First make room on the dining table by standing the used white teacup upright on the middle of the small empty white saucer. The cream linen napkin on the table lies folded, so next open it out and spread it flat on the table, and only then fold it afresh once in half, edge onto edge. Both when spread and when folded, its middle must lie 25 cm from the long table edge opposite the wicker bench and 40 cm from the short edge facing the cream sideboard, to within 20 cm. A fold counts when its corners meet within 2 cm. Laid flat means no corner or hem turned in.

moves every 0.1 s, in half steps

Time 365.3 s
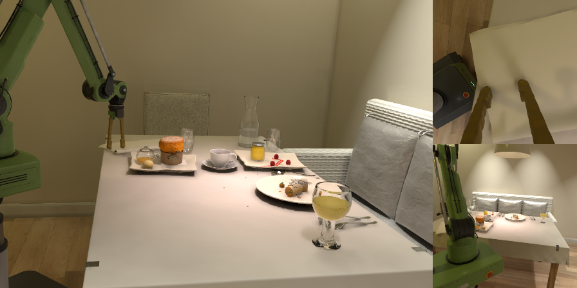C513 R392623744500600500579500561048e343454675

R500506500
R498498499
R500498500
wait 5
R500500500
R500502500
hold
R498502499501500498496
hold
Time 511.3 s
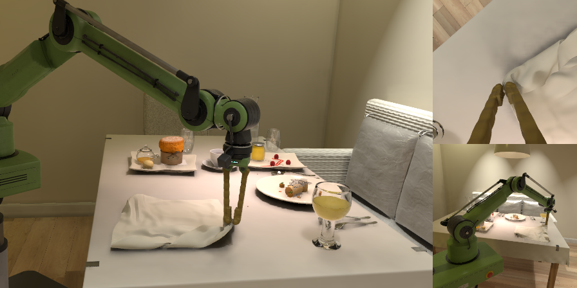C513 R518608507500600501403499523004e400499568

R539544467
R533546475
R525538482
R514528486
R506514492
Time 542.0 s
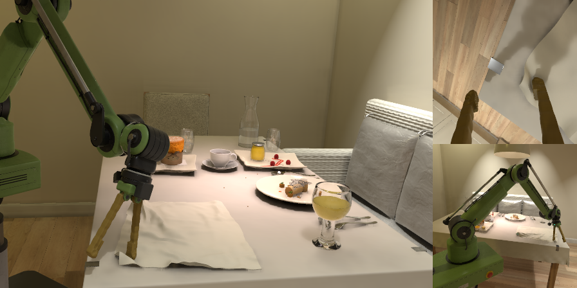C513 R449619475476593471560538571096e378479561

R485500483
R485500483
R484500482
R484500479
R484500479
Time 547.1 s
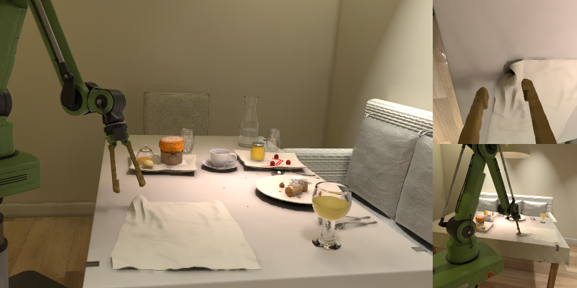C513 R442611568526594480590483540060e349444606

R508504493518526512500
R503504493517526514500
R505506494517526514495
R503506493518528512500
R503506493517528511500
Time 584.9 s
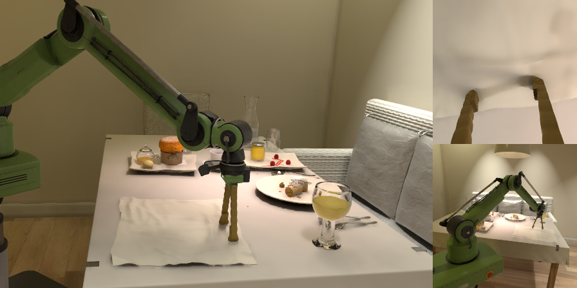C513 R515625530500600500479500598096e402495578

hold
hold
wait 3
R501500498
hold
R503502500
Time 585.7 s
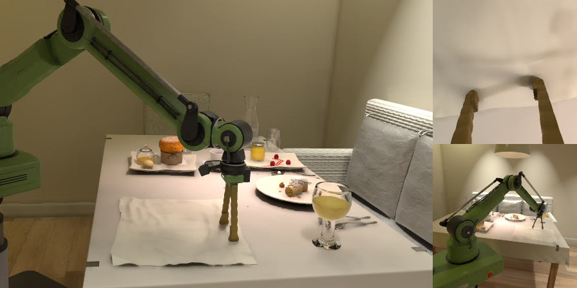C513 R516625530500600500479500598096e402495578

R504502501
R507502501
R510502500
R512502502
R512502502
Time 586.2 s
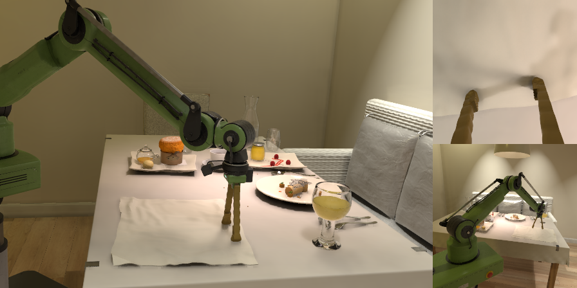C513 R517625531500600500479500598096e403496578

R512502502
R510502500
R507502501
R506502499
R503502500
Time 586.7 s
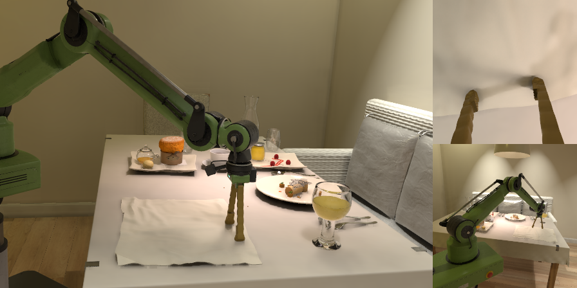C513 R520625531500600500479500598096e404498578

hold
hold
R498482499500500500497
R495460496500500500492
R487434494
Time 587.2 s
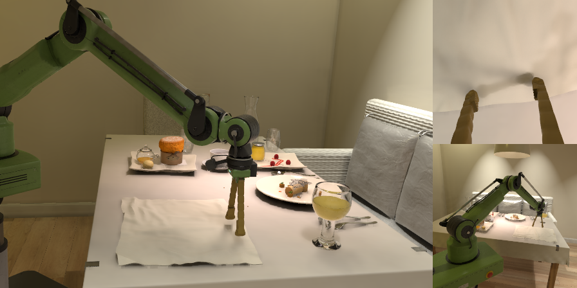C513 R519619531500600500479500598093e403496579

R479420491500500500485
R473416486
R468422479500500500495
R463428470
R456430462500500500495
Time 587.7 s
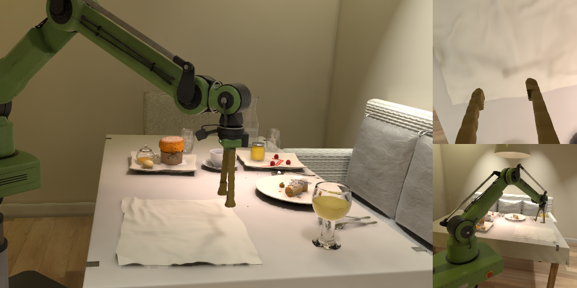C513 R511599526500600500479500598072e394483579

R453434457
R448438456502500501495
R447444454
R447452454500500500496
R445458453
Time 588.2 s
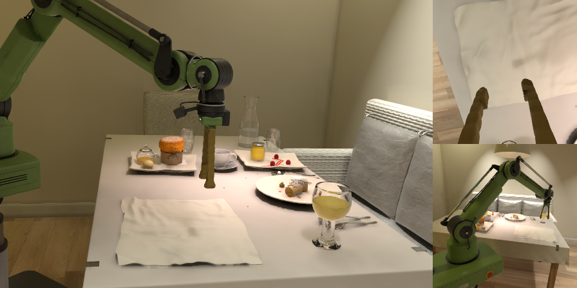C513 R498584515500600500479500598060e383473577

R445462453500500500497
R451472458
R463484470
R480494484
hold
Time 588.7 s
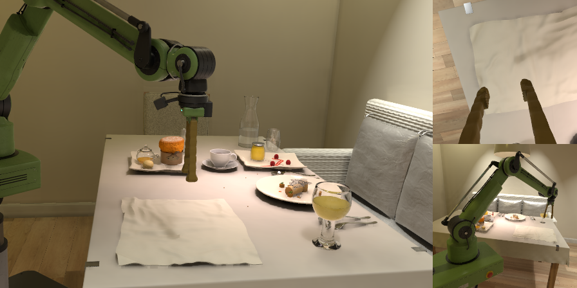C513 R489579507500600500479500598057e376469575

hold
hold
hold
hold
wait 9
R503512487500500500503
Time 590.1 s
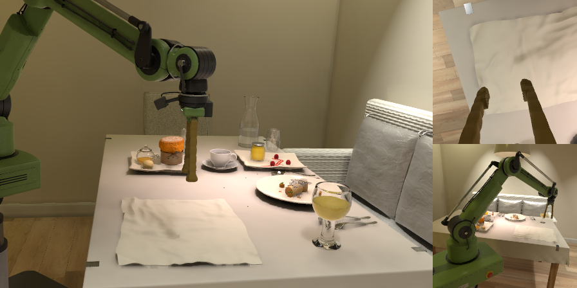C513 R489579507500600500479500598057e376469575

R506524474500502500495
R511536460
R514542454500502500492
R515552450500504500500
R512556448500504500496
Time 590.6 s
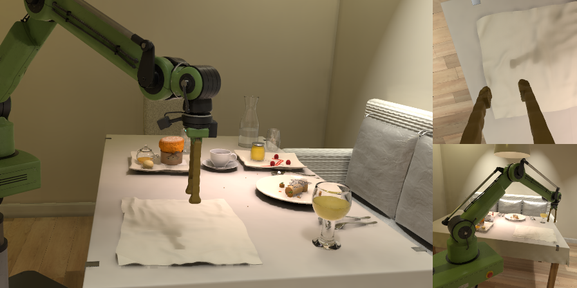C513 R492591496499600500482499598046e382477569

R508558452500504500500
R508560458498504499497
R507562462
R506564464500502500497
R507568469
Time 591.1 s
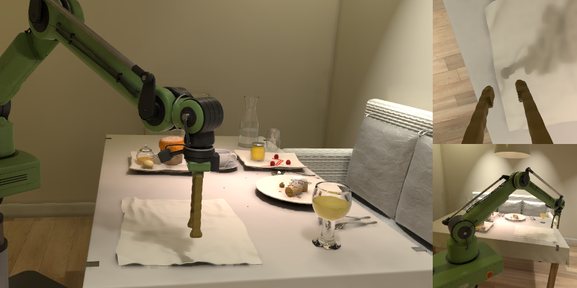C513 R494607486499600501484499599039e388490560

R506566477
R504554485
R503536490
R501516496
R500504500498500499503
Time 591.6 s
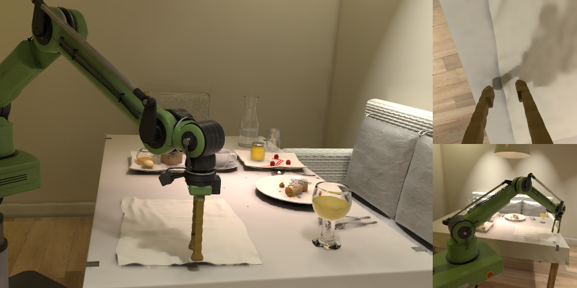C513 R495618483499600500484500599039e392498557

R498500499500500500503
R498498499500500500503
R498500499500500500496
hold
hold
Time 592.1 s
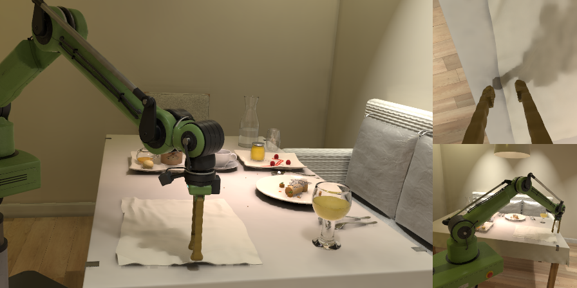C513 R495618484500600500484500599038e392498557

hold
hold
R501508496
R502516494
R505522494
R504520495
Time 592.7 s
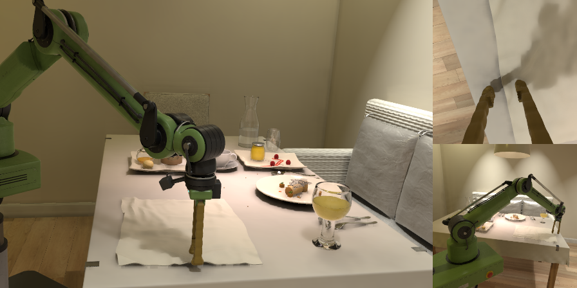C513 R496620483500600500484500599038e393500556

R503512497
hold
hold
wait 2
R498502499
hold
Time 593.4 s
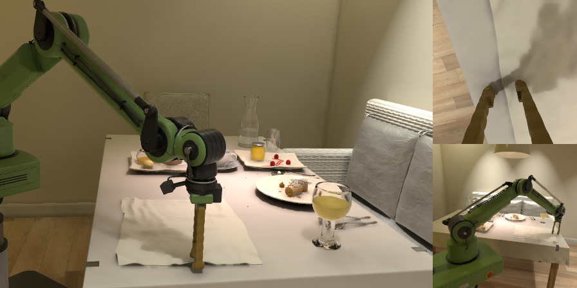C513 R496622483500600500484500599038e393501556

R498502499
R498502499
R500504500
R500506500
R500504497
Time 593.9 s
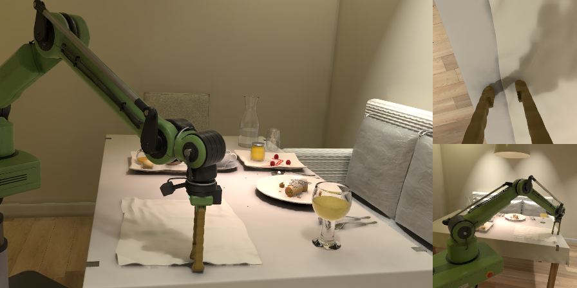C513 R496623483500600500484500599038e394502556

R500504497
R498500499
hold
hold
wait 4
R500500497
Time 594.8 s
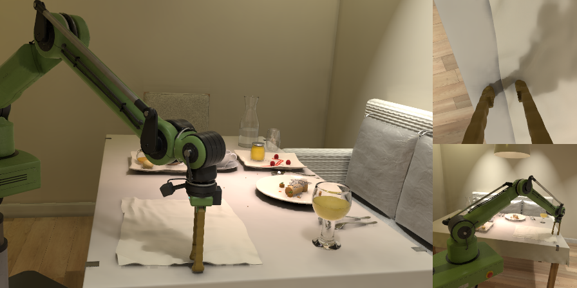C513 R496623483500600500484500599038e394502555

R500502497500500500496
R499502502
R497504503500500500491
R497504503
R497504503500500500495
R498504506
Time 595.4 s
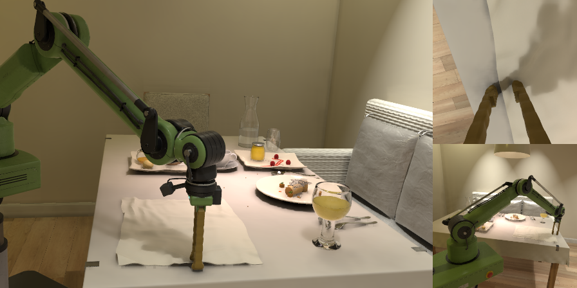C513 R496623484500600500484499599024e394501556

R499502504500500500495
R499504504
R497504503498500499495
R498504506
R499502504500500500496
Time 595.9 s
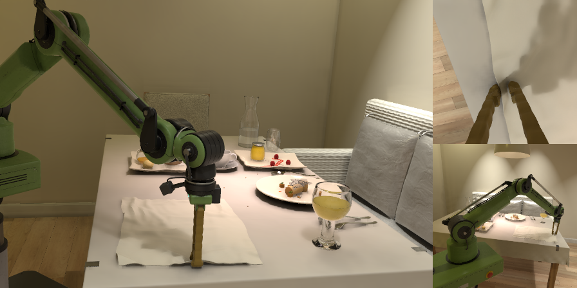C513 R496623485500600500484500599014e393500557

R499502504
R497504503
hold
hold
hold
R499502502500500500495
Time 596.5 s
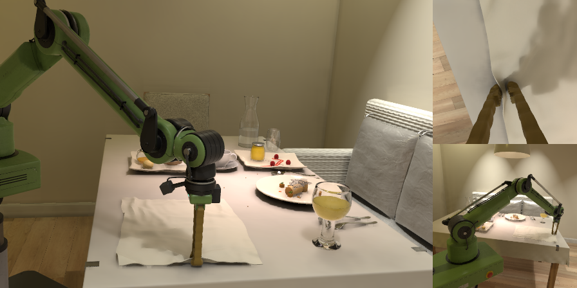C513 R496623486500600500484500599010e393500557

R498502506500500500495
R498502506500500500495
R497502503
hold
R499502502
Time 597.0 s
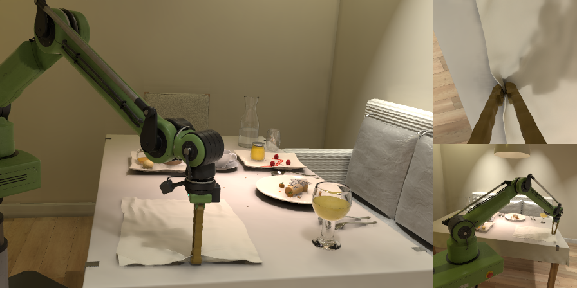C513 R496623487500600500484500599002e393499558

hold
hold
hold
hold
R497492503493500499500
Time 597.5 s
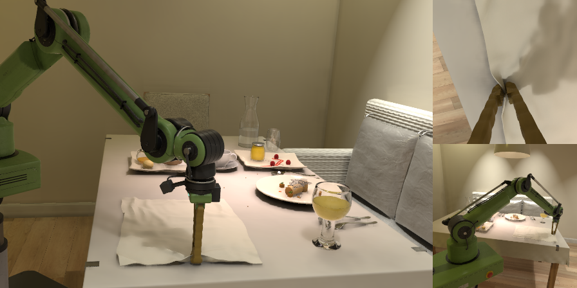C513 R496623488500600500484500599001e393499558

R497482510484500497500
R495474522475498496500
R493474528469498493500
R491480534467500494500
R489486540467500494500
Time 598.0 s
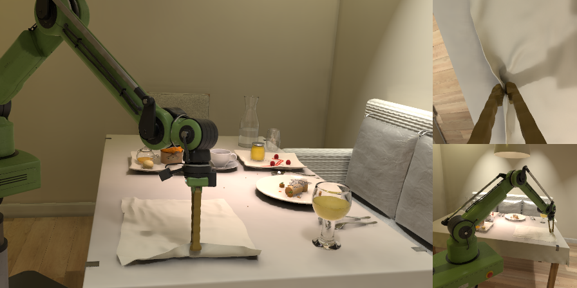C513 R494618493504598478484522596002e390486568

R490492544468500495500
R489494548471500495500
R489496545474500494500
R491498546475500496500
R492498545477500497500
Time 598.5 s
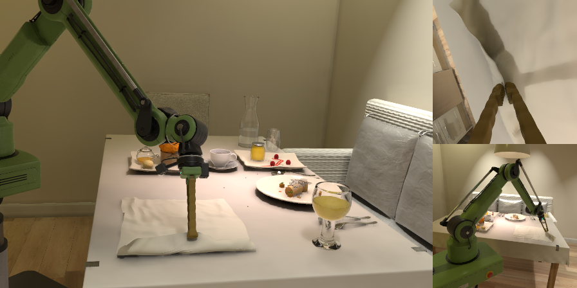C513 R492617506509588454485547587003e388476581

R493500543478500498500
R489500545481502498500
R487500548487502497500
R485502547488500498500
R485500544488500498500
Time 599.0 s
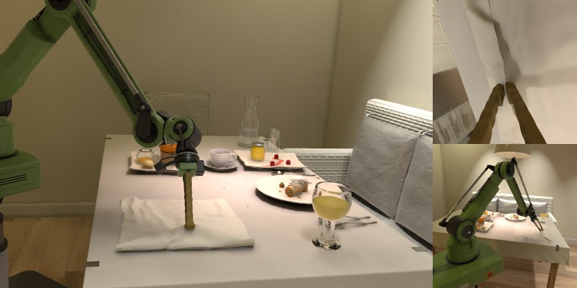C513 R489617518511579440487561578003e389473590

R488504544488500498500
R489504542488500498500
R492504535493500499500
R494500523496502499500
R495498509497502500500
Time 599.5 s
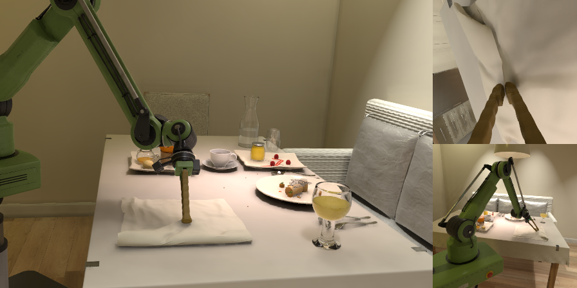C513 R487618528512574434488568573003e390473596

R497500503
hold
hold
hold
hold
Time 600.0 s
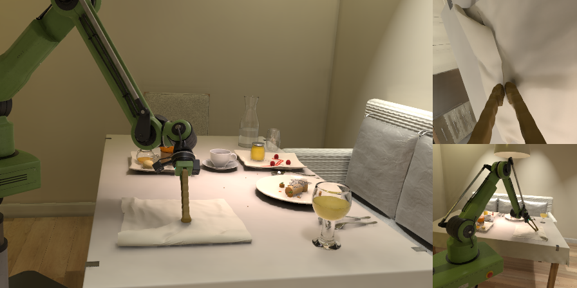C513 R487618529512573433488568572002e391473596

hold
hold
hold
R500500497
hold
hold
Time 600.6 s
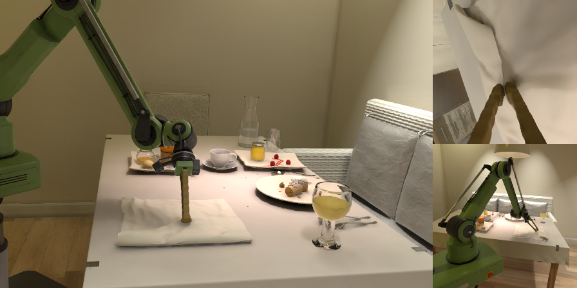C513 R487618529512573433488568572001e391473596

hold
hold
hold
hold
hold
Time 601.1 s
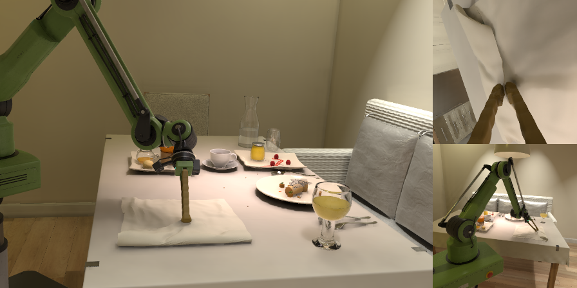C513 R487618529512573433488568572001e391473596

hold
hold
hold
hold
hold
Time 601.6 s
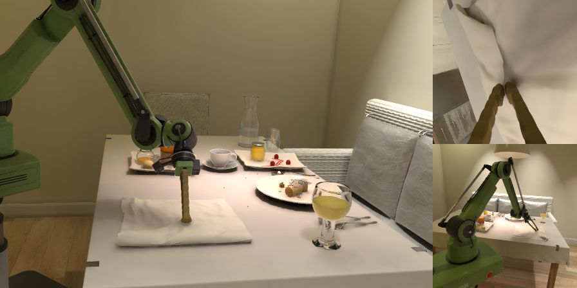C513 R487618529512573433488568572001e391473596

hold
hold
hold
hold
hold
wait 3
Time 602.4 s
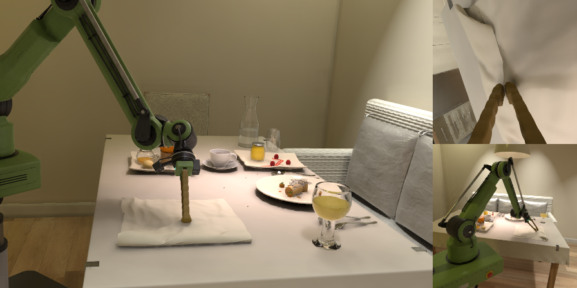C513 R487618529512573433488568572003e391473596

hold
hold
hold
hold
hold
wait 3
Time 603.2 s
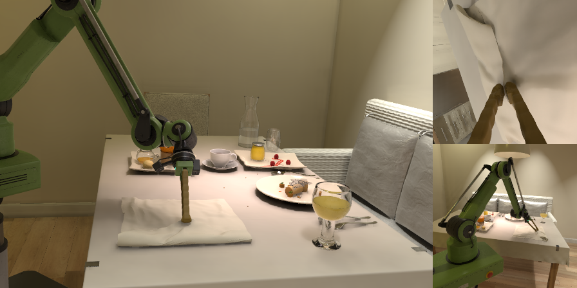C513 R487618529512573433488568572001e391473596

hold
hold
hold
hold
hold
hold
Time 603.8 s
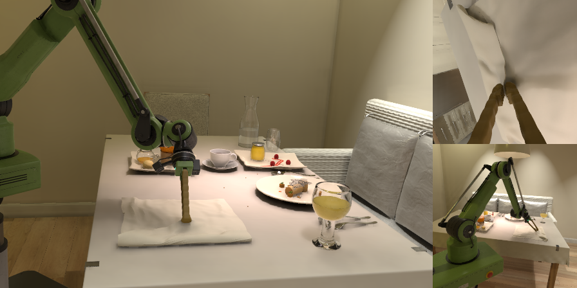C513 R487618529512573433488568572003e391473596

hold
hold
hold
hold
hold
hold
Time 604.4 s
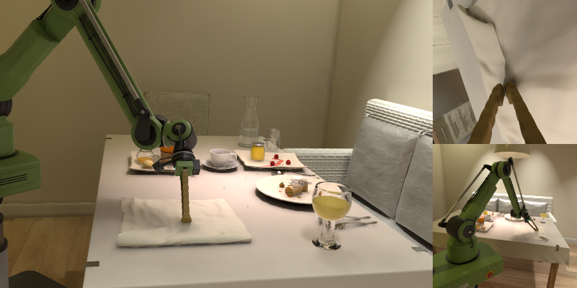C513 R487618529512573433488568572003e391473596

hold
hold
hold
hold
hold
hold
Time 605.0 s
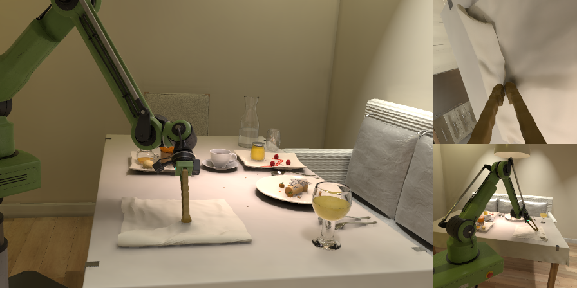C513 R487618529512573433488568572002e391473596

hold
hold
hold
hold
hold
hold
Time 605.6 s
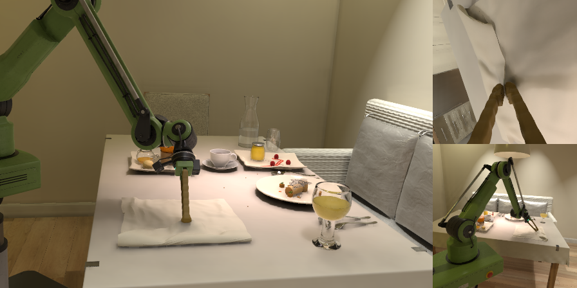C513 R487618529512573433488568572002e391473596

hold
hold
hold
hold
hold
hold
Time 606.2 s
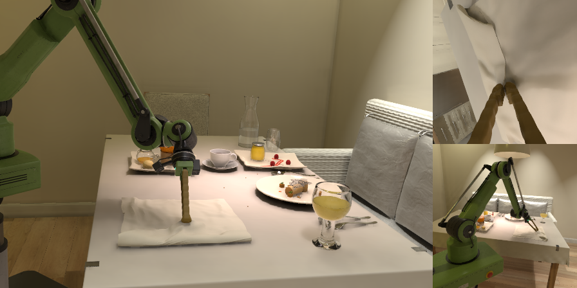C513 R487618529512573433488568572002e391473596

hold
hold
hold
hold
hold
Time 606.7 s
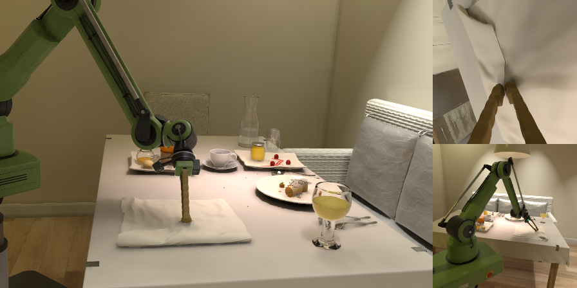C513 R487618529512573433488568572001e391473596

hold
hold
hold
hold
hold
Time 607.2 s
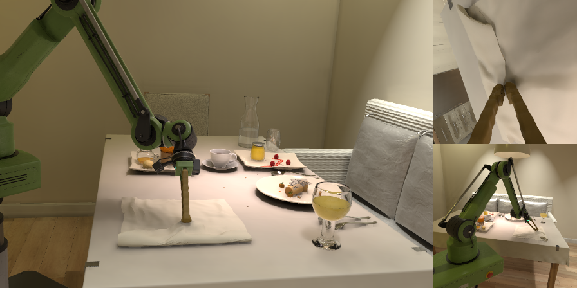C513 R487618529512573433488568572002e391473596

hold
hold
hold
hold
hold
hold
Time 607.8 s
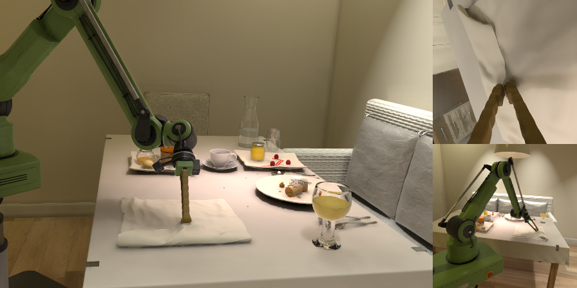C513 R487618529512573433488568572002e391473596

hold
hold
hold
hold
hold
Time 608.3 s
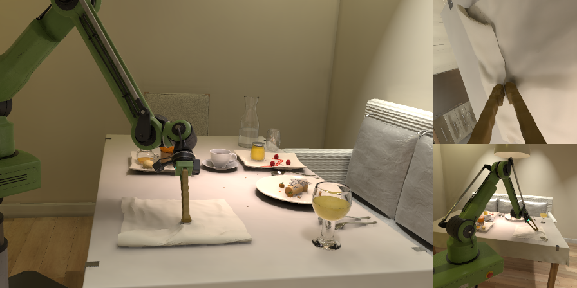C513 R487618529512573433488568572002e391473596

hold
R497500510
R495500522498498499500
R494502533
R490502541498500499500
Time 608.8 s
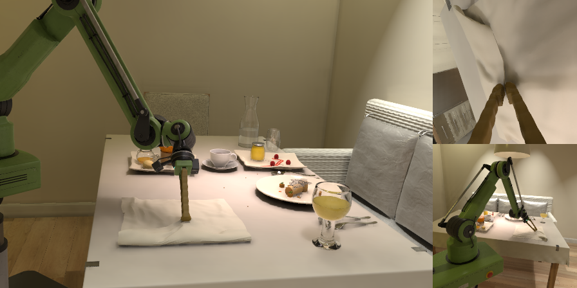C513 R486618533513573432488569572002e391472598

R492498548
R494496549497500500500
R492496548
R492498545
R492498535500500500500
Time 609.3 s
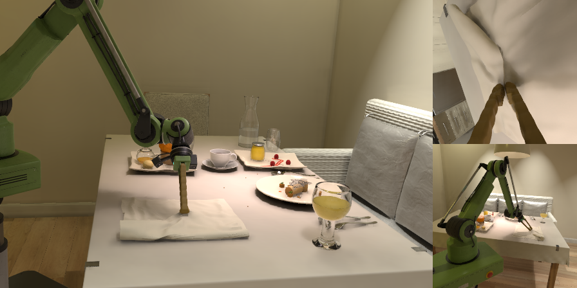C513 R484618546513571431488570570002e391471605

R496500525
R497502510
hold
hold
hold
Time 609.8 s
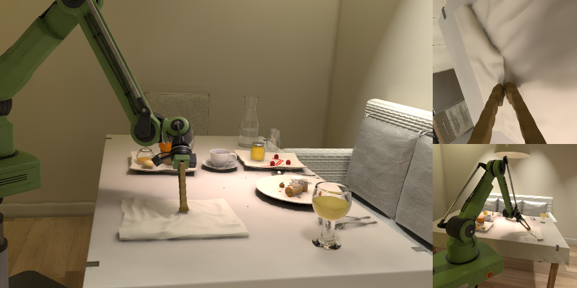C513 R484618549513571431488570570002e391470607

hold
hold
hold
hold
hold
